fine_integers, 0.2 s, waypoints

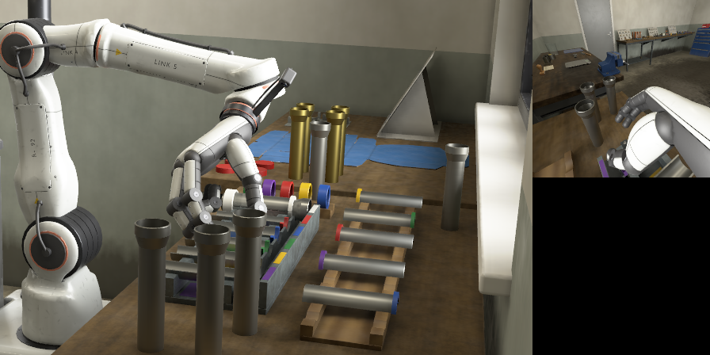R 433 -214 118, 41 -44 -80, -72 -69 1, 58, tips 21 27 176, 34 106 178, 9 106 178, -14 57 94, -30 56 85. Camera 750 -1450 495, -20 95 -23, 97 22 5
43257,-21392,11829,25325,-10815,8506,5792,2118,2674,17648,3399,10596,17815,916,10596,17816,-1382,5717,9350,-3004,5578,8495

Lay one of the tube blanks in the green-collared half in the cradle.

44419,-23632,10818,21269,-11301,11756,5784,2123,2647,17649,3396,10601,17813,913,10602,17811,-1390,5705,9298,-2980,5590,8499
